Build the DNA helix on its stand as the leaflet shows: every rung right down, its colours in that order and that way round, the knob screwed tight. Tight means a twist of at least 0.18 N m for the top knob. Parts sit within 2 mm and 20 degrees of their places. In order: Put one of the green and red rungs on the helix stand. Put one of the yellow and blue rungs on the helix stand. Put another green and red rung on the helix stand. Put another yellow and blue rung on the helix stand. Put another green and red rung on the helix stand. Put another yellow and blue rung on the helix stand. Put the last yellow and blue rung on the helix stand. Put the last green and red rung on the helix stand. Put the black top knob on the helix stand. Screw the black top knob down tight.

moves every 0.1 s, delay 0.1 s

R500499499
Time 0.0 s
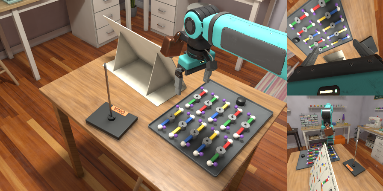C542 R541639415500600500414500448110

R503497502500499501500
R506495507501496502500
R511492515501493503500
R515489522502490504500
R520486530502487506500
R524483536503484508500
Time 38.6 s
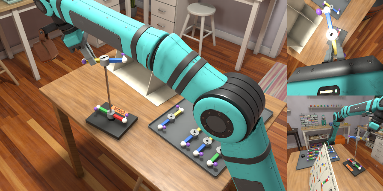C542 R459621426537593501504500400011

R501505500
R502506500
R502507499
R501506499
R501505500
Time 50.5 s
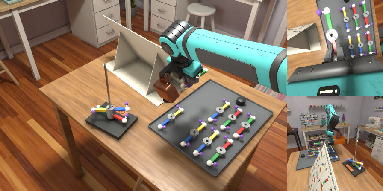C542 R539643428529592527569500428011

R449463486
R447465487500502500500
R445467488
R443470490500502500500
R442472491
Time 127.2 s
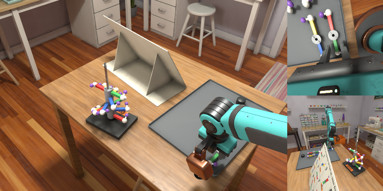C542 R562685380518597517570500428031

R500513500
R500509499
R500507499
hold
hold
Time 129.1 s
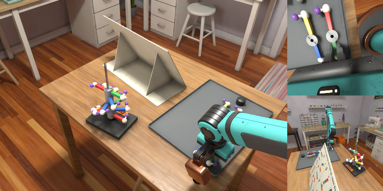C542 R562691380518597517570500428011

R500488499
R499479499
R497472499
R494464500
R490457501
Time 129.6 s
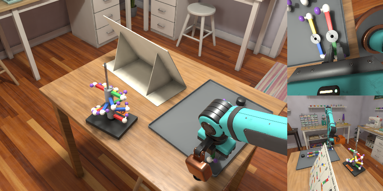C542 R562686380518597517570500428011

R484451502
R478446502
R472445503500502500500
R468446504500503500500
R464449506500505500500
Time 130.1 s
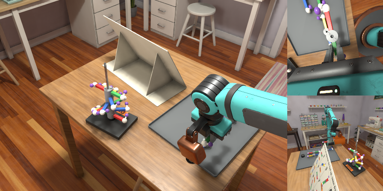C542 R553663381518597517569500427011

R460451508500506500500
R457453510500507500500
R455456512500507500500
R453459515500508500500
R451462517500509500500
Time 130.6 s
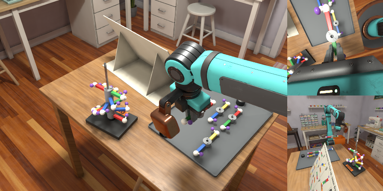C542 R537644385519597515563500422011

R450465519500510501500
R449468520501511501500
R449470521501511500500
R448472523500511500500
R448475524500512500500
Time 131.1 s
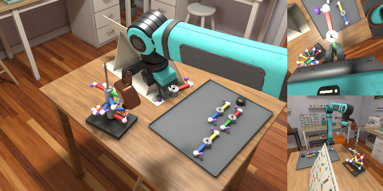C542 R513628394521597512549500413011

R449477526500513500500
R449479527500513500500
R448481529500513500500
R447484530500513500500
R447486532501514500500
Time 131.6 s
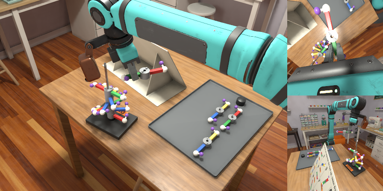C542 R491619406523597507532500405011

R447489533501514500500
R449491533501515500500
R453495532500514500500
R459499529500512501500
R467505525500508501500
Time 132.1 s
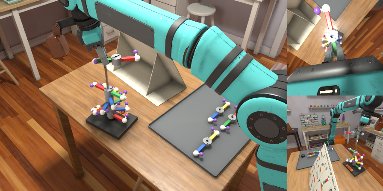C542 R468615420524597503511500401011

R475509520500505500500
R485510513
R492510507500501500500
R498507502
R500504501
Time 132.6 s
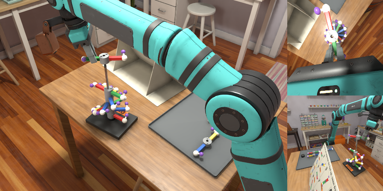C542 R459619427525597501505500400011

R501502500
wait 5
R502498500
hold
hold
R503498500
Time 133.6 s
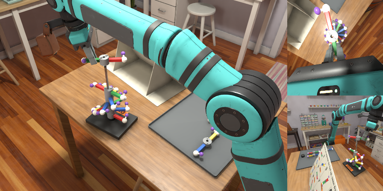C542 R459620427524597501505500400011

R503499500
R503500500
R502502500
R501504500
R501505500
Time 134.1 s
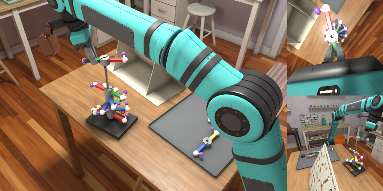C542 R460621427524597501505500400011

R501505500
R501506500
R502504500
hold
hold
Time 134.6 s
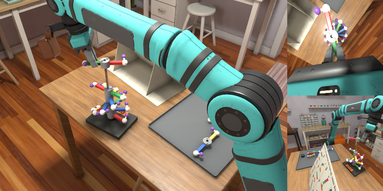C542 R460624427524597501505500400011

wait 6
R502499499
R501500499
R501501499
R501502500
R501502500
R501502500
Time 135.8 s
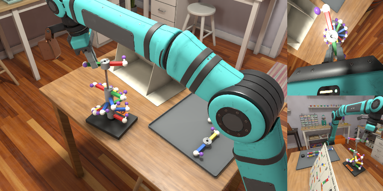C542 R460625427524597501505500400011

R502502500
R502502500
hold
R501501500
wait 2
R501499500
R501497499
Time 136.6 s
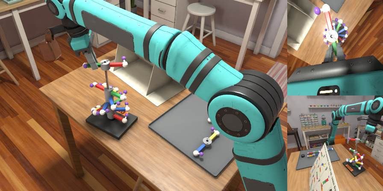C542 R460625427525597501505500400011

hold
hold
hold
R501500500
R501502500
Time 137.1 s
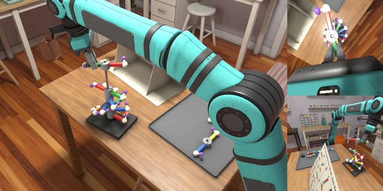C542 R459625427524597501505500400011

hold
R502502500
hold
hold
hold
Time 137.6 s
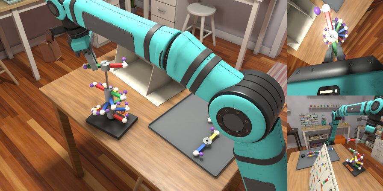C542 R459626427524597501505500400011

R501499499
R501501499
R502504499
R502507500
R502511500
R501516500
R502524500
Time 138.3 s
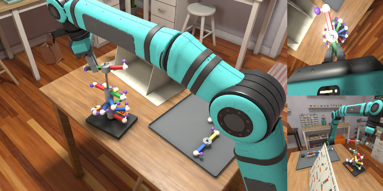C542 R460629427524597501505500400011

R502529500
R502532500
R502530500
R502525500
R501518500
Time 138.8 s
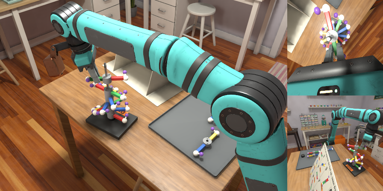C542 R460641427524597501505500400011

R501510500
hold
hold
hold
R502500499
R501502499
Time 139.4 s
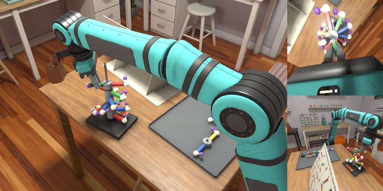C542 R460647427524597501505500400011

R501503499
R501502500
R501502500
hold
hold
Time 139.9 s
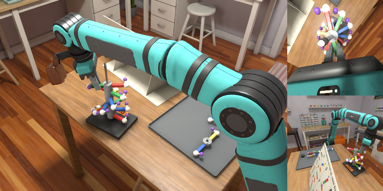C542 R460648427524597501505500400011

hold
R502499500500500500520
hold
hold
R501498499
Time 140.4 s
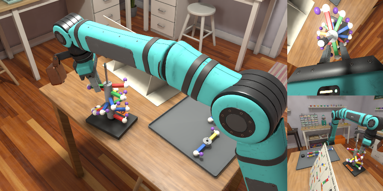C542 R460649427525597501505500400031

hold
hold
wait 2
R500491500
R499483500
R497472499
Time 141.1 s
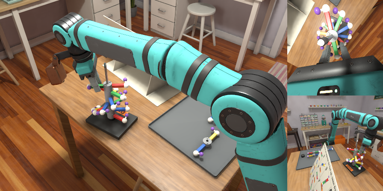C542 R459647427525597501505500400031

R494464496
R488457489500498500500
R483453480500495500500
R485456467500490500500
R492463456500486500500
